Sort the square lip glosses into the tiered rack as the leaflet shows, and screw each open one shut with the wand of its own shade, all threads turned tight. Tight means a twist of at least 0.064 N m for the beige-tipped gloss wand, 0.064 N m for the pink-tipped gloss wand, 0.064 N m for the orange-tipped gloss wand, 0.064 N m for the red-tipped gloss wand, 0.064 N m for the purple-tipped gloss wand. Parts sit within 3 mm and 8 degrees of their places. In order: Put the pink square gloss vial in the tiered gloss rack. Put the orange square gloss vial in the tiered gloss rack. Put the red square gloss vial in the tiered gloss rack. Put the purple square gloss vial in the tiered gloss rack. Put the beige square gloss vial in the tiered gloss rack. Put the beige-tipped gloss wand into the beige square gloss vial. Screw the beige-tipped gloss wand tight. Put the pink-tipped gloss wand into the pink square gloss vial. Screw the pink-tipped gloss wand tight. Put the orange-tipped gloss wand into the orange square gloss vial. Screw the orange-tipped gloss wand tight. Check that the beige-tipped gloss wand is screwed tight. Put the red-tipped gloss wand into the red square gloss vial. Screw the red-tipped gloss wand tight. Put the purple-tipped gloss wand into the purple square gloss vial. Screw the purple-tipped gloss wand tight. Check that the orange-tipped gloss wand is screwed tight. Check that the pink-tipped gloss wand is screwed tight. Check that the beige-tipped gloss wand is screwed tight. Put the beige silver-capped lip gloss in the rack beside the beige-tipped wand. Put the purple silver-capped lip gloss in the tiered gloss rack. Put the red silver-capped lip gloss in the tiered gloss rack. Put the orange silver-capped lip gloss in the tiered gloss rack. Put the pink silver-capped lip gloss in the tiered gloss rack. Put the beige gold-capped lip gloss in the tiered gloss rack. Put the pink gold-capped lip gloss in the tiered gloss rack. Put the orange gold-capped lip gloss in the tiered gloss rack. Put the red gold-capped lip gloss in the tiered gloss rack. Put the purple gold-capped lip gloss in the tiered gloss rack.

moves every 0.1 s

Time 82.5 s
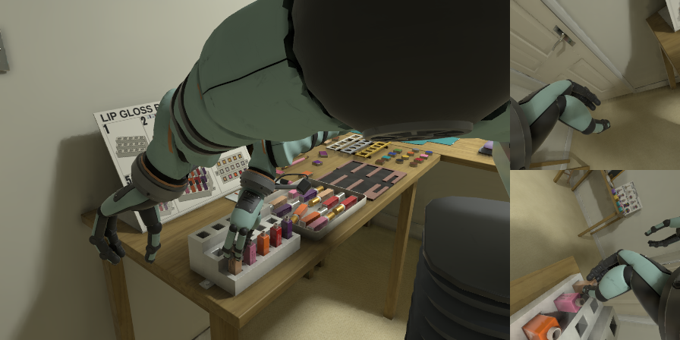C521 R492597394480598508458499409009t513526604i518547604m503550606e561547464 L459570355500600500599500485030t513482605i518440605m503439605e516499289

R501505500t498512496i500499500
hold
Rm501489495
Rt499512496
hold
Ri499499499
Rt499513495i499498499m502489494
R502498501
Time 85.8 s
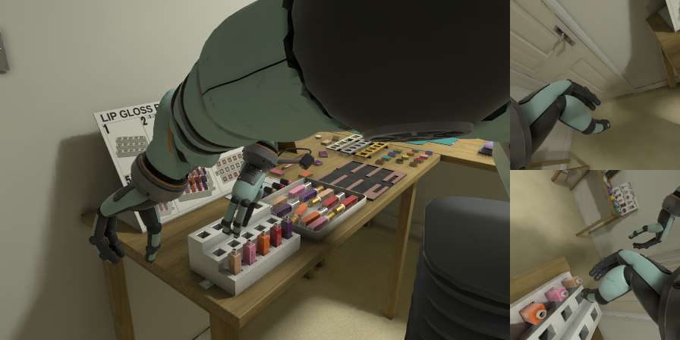C521 R493585399479597509456499410026t512520604i518558605m503559605e561541469 L459570355500600500599500485030t513482605i518440605m503439605e516499289

R511493535502506503500
R512497543502507503500
R513498545503507503500
R513499545503507503500
R512498544503507503500
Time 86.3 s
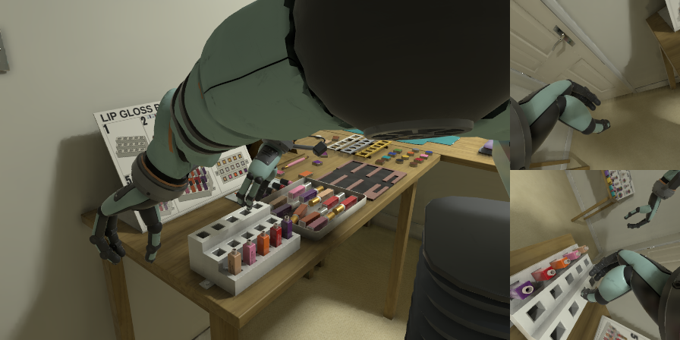C521 R499584423474595517445500417026t512520604i518558605m503559605e572540486 L460570355500600500599500485030t513482605i518440605m503439605e516499289

R512498544503507503500
R513499545503508503500
R513500545503507503500
R511501544502506502500
R510503543501504501500
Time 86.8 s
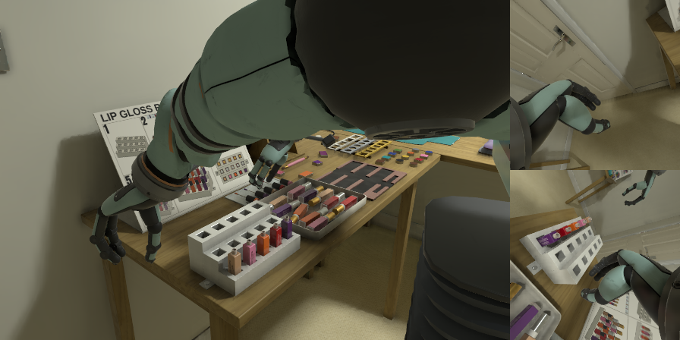C521 R505584448472593524435500424026t512520604i518558605m503559605e588538500 L460570355500600500599500485030t513482605i518440605m503439605e516499289

R508506544
R506507544
R505508543
R505508543
R506508543
